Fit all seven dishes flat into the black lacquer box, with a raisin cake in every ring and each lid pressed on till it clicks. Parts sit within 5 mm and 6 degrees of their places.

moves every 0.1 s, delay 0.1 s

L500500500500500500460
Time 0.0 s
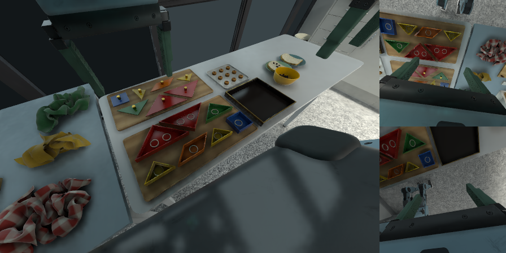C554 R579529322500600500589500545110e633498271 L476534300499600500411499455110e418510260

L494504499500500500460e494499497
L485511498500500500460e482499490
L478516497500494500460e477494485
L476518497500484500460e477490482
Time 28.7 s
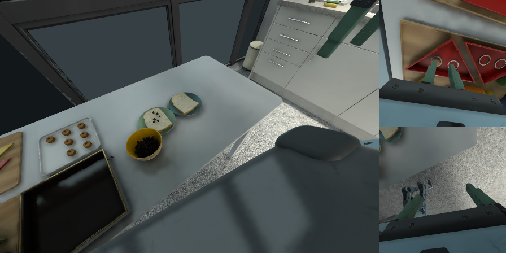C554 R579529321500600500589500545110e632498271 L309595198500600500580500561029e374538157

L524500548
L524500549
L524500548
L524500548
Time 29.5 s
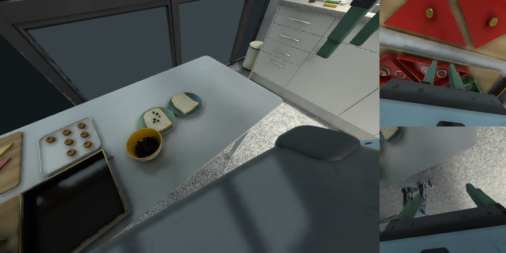C554 R579529322500600500589500545110e633498271 L329596240500600500580500561029e369537175

L523501548
L523500548501501499500
L524500548
L524500547
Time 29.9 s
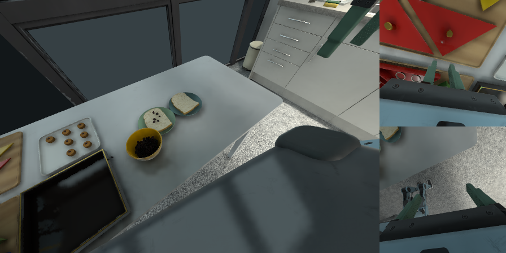C554 R579529321500600500589500545110e632498271 L338595259500600500580500560029e368535190

L524500548
L523501548
L523501548
L524500548500500500500e511497545
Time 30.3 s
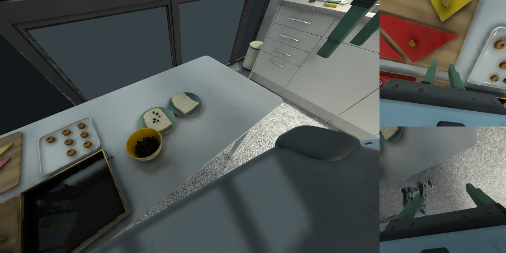C554 R579529321500600500589500545110e633498271 L349595282500600500580500560029e370536208

L523500548e514498547
L523500548e518499546
L522503544
L519504540
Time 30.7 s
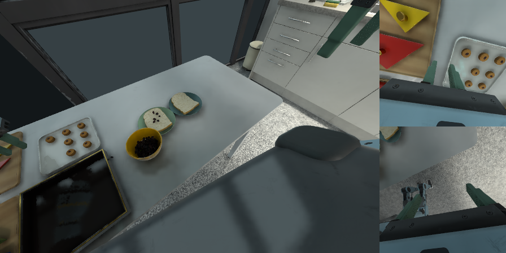C554 R579529322500600500589500545110e633498271 L358596301500600500580500560029e377536228

L514510527
L508509517
L503507507
hold
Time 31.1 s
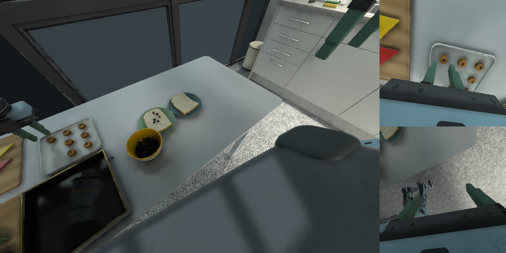C554 R579530322500600500589500545110e633498271 L363600312500600500580500560029e383538237

hold
hold
L499507500500500500511
L498515501
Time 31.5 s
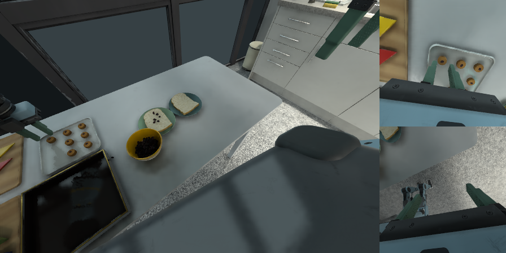C554 R579530322500600500589500545110e633498271 L363601312500600500580500560029e383539237

L498518501
L499515500
L500508500
L500502500
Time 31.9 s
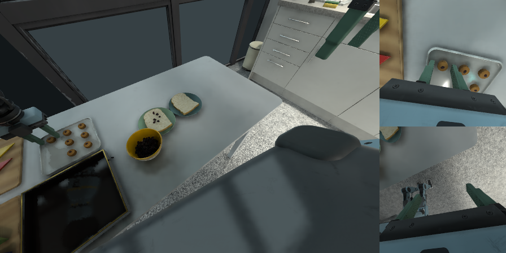C554 R579530322500600500589500545110e633498271 L363607312500600500580500560040e384542238

hold
hold
L500500500500500500483
hold
hold
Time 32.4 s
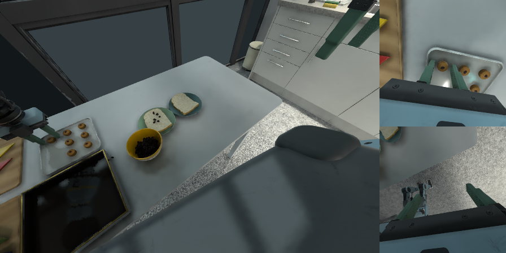C554 R579530322500600500589500545110e633498271 L363607312500600500580500560025e383542238

L500500500500500500497
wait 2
L500494500
L500482500
L497473494
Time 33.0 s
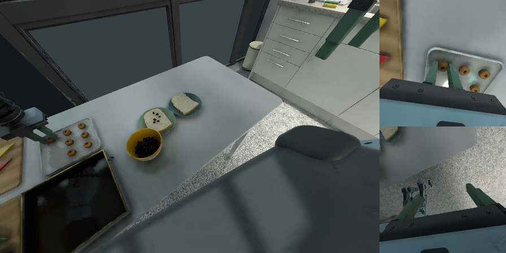C554 R579530322500600500589500545110e633498271 L363603312500600500580500560024e383540238

L493471482
L486478468
L481488457
L479496451
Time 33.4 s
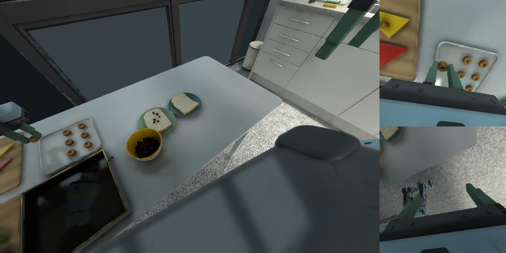C554 R579530322500600500589500545110e633498271 L359594302500600500580500560024e375535224

L479499449
L478500449
L479500450
L478499450
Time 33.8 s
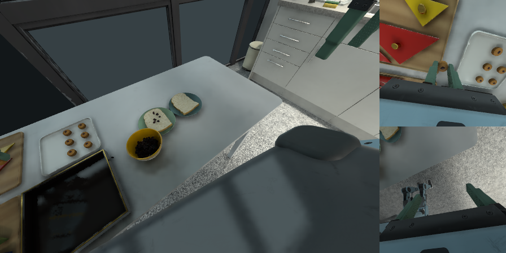C554 R579530322500600500589500545110e633498271 L348594277500600500580500560024e369536203

L478499449
L478500449
L479500450
L479500450
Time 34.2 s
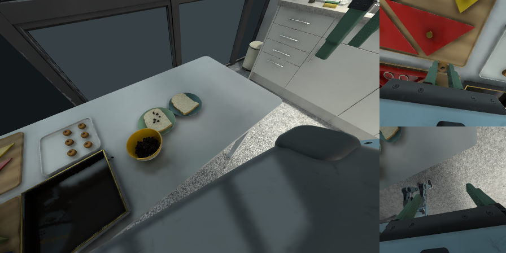C554 R579530322500600500589500545110e633498271 L339594255500600500580499560024e368537184

L478499450
L478499450
L478500450
L478500450
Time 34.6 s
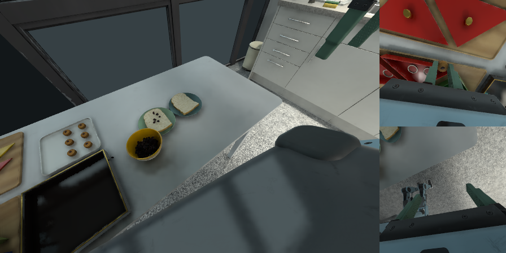C554 R579530322500600500589500545110e633498271 L331594236501600500580499560024e370538168

L478500450
L479500450499500501500
L479500450e509504476
L479501451e509505480
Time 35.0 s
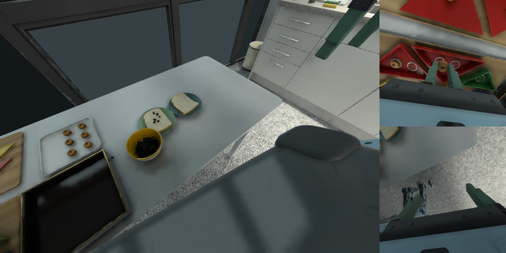C554 R579530322500600500589500545110e633498271 L322594214500600500580500560024e374538156

L480503455e507504484
Re501500500 L484507465e505503489
L491513478
L495511490
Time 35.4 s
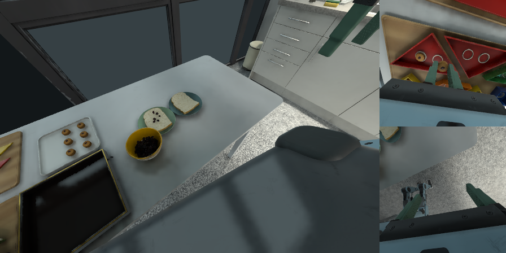C554 R579529321500600501589500545110e633498271 L314596196500600500580500560024e377539151

L499506496
L500501500
hold
hold
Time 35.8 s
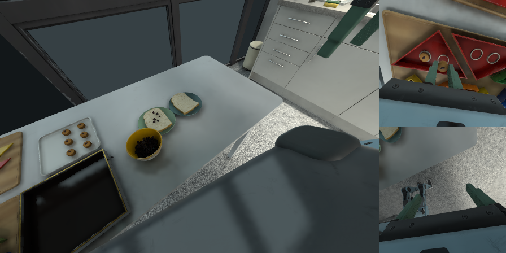C554 R579529321500600500589500545110e633498271 L314598195500600500580500560024e377539151

L500506501
L500512502
L500514501
L500513501
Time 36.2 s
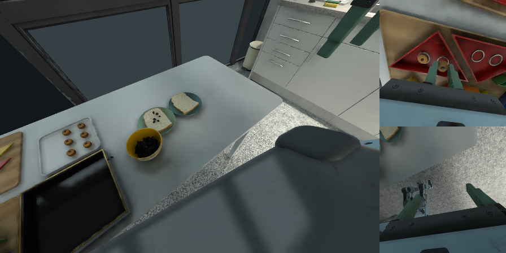C554 R579529321500600500589500545110e633498271 L313602195500600500580500560024e376539151

L500511500
L500508500
L501505500501500500500
hold
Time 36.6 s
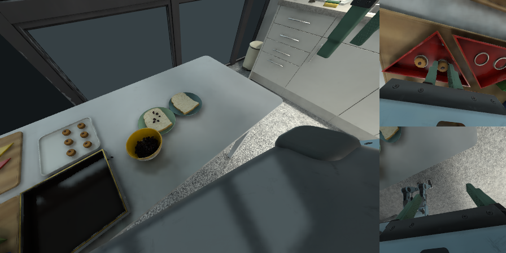C554 R579529321500600500589500545110e633498271 L314606195500600500580500560024e376539152

hold
hold
L500500500500500500505
hold
hold
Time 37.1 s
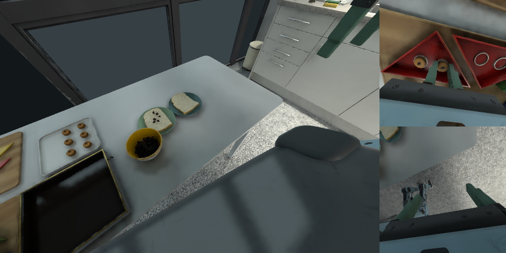C554 R579529321500600500589500545110e633498271 L314606195500600500580500560029e376540152

hold
L500498500
L500489500
L502478503
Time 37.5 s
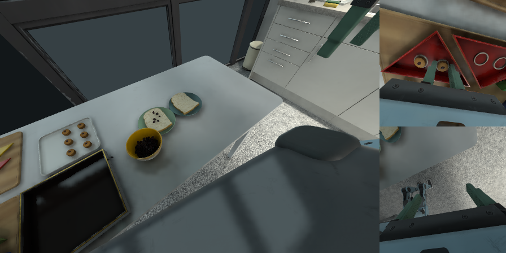C554 R579529321500600500589500545110e633498271 L314602195500600501580500560029e377539151

L510476514
L520479526
L528487537
L531496542
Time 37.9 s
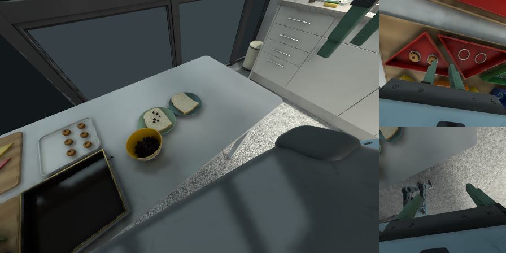C554 R579529321500600500589500545110e632498271 L323595208500600500580500560029e376539151

L532500543
L533501543
L534501543
L533500543
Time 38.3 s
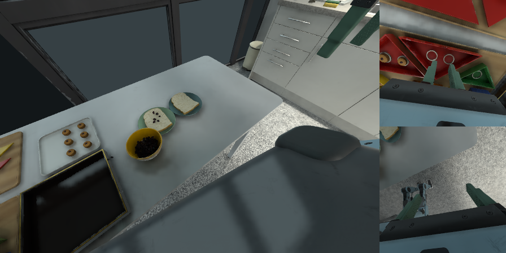C554 R579529321500600500589500545110e633498271 L335595224500600500580500560029e374538157

L533500543
Re500500500 L533500542e491495527
L533500543
L532499544
